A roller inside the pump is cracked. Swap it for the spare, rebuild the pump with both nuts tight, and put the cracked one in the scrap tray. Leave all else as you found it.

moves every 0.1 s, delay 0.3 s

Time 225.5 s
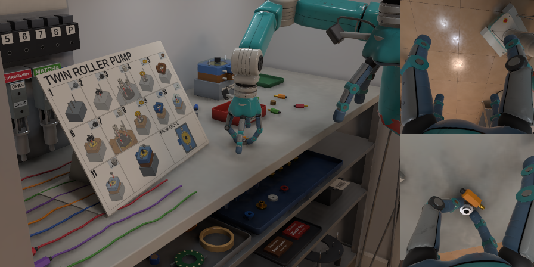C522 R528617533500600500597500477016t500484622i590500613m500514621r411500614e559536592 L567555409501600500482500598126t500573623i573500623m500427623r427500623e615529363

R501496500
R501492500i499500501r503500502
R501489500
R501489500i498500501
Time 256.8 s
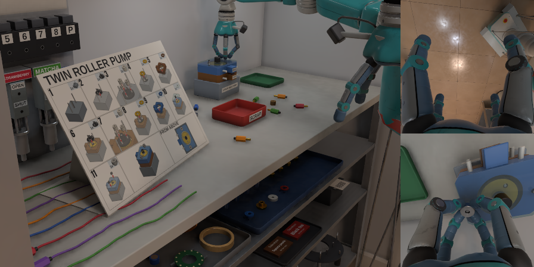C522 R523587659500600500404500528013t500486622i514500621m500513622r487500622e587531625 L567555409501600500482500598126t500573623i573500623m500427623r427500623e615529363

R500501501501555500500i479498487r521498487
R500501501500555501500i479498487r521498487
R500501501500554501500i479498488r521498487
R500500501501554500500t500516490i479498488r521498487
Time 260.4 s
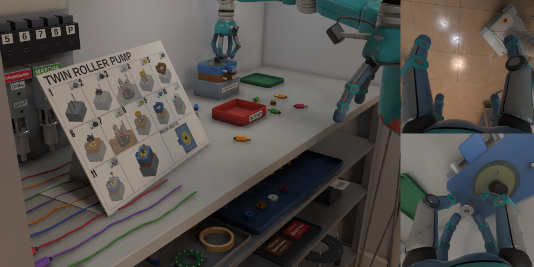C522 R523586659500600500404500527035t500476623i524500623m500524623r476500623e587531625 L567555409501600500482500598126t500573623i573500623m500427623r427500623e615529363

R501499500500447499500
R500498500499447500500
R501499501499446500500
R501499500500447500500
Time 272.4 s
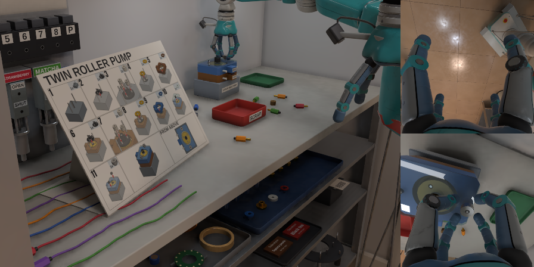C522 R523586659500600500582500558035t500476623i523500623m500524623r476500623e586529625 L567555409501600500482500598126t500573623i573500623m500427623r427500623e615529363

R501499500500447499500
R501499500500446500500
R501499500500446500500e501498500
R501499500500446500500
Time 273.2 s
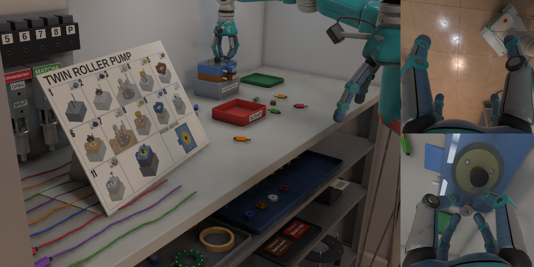C522 R523587659500600500439500579035t500476623i524500623m500524623r476500623e586530625 L567555409501600500482500598126t500573623i573500623m500427623r427500623e615529363

R500499500499447500500
R501499500500447499500e499500499
R501499500500446499500
R501499500500446500500
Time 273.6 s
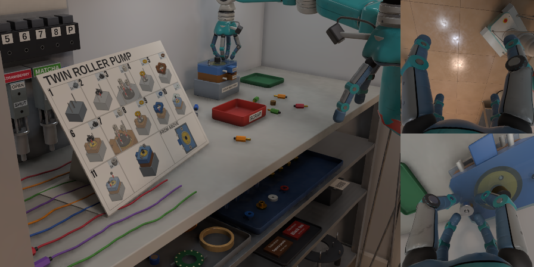C522 R523587659500600500401500511035t500476623i524500623m500524623r476500623e587531626 L567555409501600500482500598126t500573623i573500623m500427623r427500623e615529363

R501500500500446500500
R501499500500446500500
R501499500500446499500m500501500e498499499
R500499500500447499500
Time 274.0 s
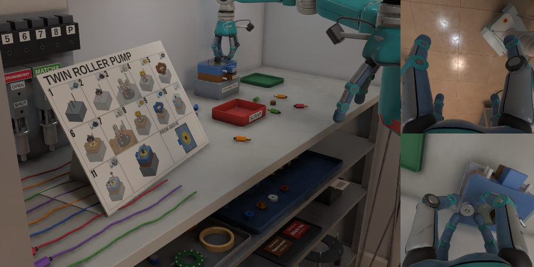C522 R523587659499600500423500436034t500476623i524500623m500523623r476500623e587532626 L567555409501600500482500598126t500573623i573500623m500427623r427500623e615529363

R500499500500447500500
R501499501499446500500
R502499501500446499500t500503500i497500500m500497500r503500500
R501499500500447500500t500512500i489500500m500489500r511500500
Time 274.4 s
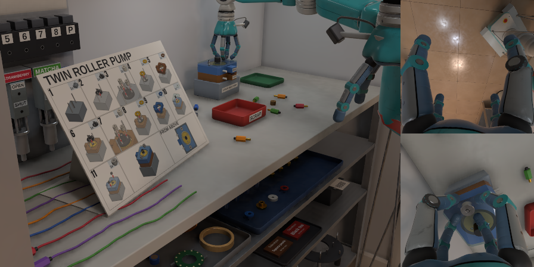C522 R522587659500600500493500400035t500476623i524500623m500524623r476500623e587532626 L567555409501600500482500598126t500573623i573500623m500427623r427500623e615529363

R501499499500449500500t500508497i488500496m500488496r512500496
R501499500500467500500t500521488i470500482m500469481r531500481e499498500
Rt500531476i459500462m500459462r541500461
Rt500532473i459500456m500459456r542500455
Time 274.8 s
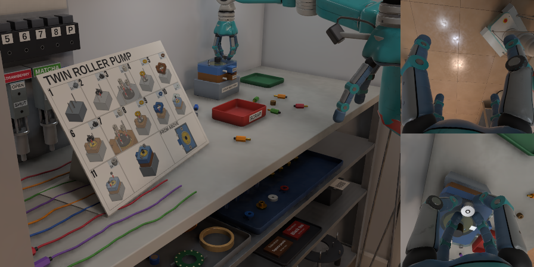C522 R523587659500600500566500425019t500484623i516500622m500516623r484500623e587533626 L567555409501600500482500598126t500573623i573500623m500427623r427500623e615529363

R500497501500504500500t500531474i459500457m500459457r541500457
R500497501500521500500i460500458
R501497500500540501500
R501497500501549501500
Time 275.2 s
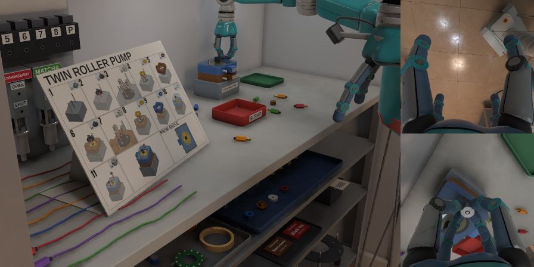C522 R523587659500600500572500431012t500488620i513500620m500513620r488500620e587532626 L567555409501600500482500598126t500573623i573500623m500427623r427500623e615529363

R500497500501551500500
R500497500500552500500
R500497500500552501500e499496498
R500497500500551501500
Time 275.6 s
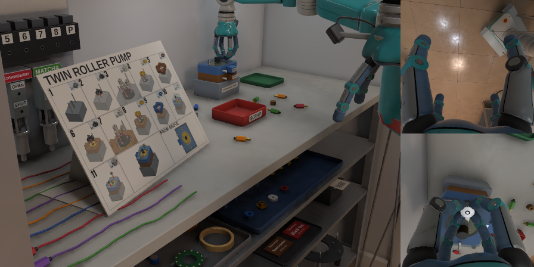C522 R523587659500600500514500401012t500488620i513500620m500513620r488500620e587532626 L567555409501600500482500598126t500573623i573500623m500427623r427500623e615529363

R500497500500551501500
R500497500500551500500
R500497500500551500500
R500497500501551500500
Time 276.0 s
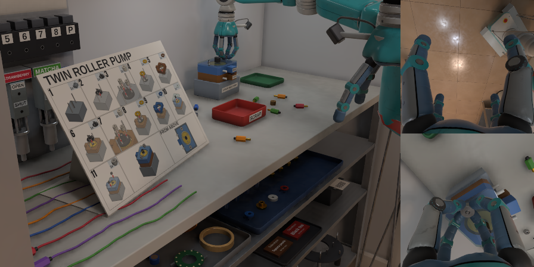C522 R523587659500600500441500419012t500488620i513500620m500513620r488500620e587532626 L567555409501600500482500598126t500573623i573500623m500427623r427500623e615529363

R500497500501552501500
R500497500500551501500e500497499
R500497500500551501500
R500497500500551501500
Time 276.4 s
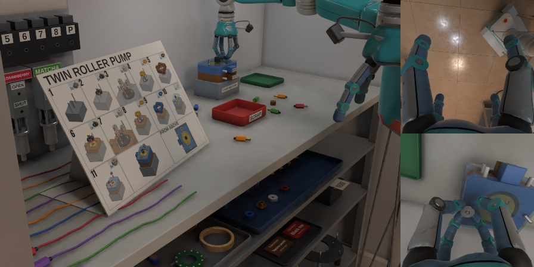C522 R523587659500600500401500483012t500487620i513500620m500513620r488500620e587532626 L567555409501600500482500598126t500573623i573500623m500427623r427500623e615529363

R500497500500551501500
R500498500500552501500e497496498
R500498500500552500500
R499498500501551500500
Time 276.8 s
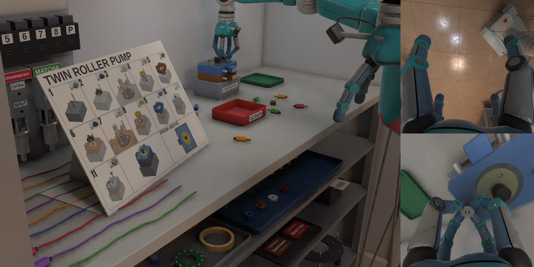C522 R523587659500600500417500556012t500487620i513500620m500513620r488500620e587531626 L567555409501600500482500598126t500573623i573500623m500427623r427500623e615529363

R500499501501551501500
R500499501500552501500
R500499501500552501500
R500499501501552500500
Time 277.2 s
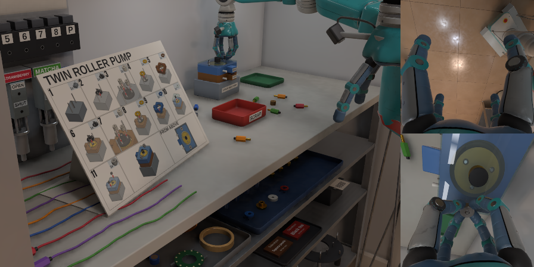C522 R523587659500600500480500598012t500487620i513500620m500513620r487500621e587530625 L567555409501600500482500598126t500573623i573500623m500427623r427500623e615529363

R500499501500551500500e498497497
R500499501500552501500
R500499501501550501500
R500499501501532500500
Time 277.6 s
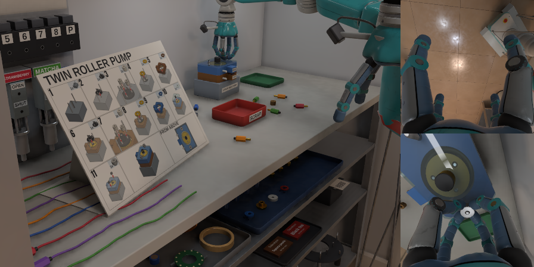C522 R523587659500600500553500585012t500487620i513500620m500513620r487500621e586530625 L567555409501600500482500598126t500573623i573500623m500427623r427500623e615529363

R500499501500513500500
hold
hold
Rt500526481i464500469m500464468r536500467
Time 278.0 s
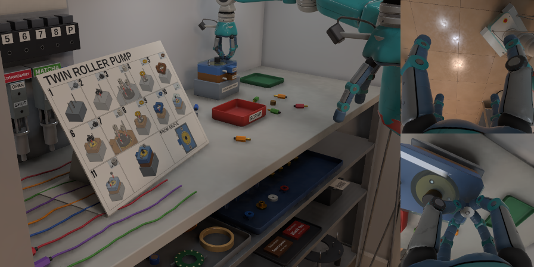C522 R523588659500600500587500550012t500488620i513500620m500513620r487500621e586529624 L567555409501600500482500598126t500573623i573500623m500427623r427500623e615529363

Rt500511494i484500491m500483491r517500491
Rt500499500i500500501m500500501r500500501
Rt500498500i501500500m500501500r499500500
Rt500497499i502500499m500502499r498500499
Rt500497499i503500499m500503499r497500499
